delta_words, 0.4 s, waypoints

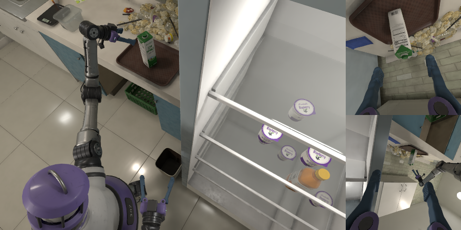R -95 795 125, 7 21 98, -100 0 7, 100. L -274 750 846, 58 64 50, -65 0 76, 100. Camera 1010, -4 89 45, 100 4 0

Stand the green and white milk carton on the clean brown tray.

done
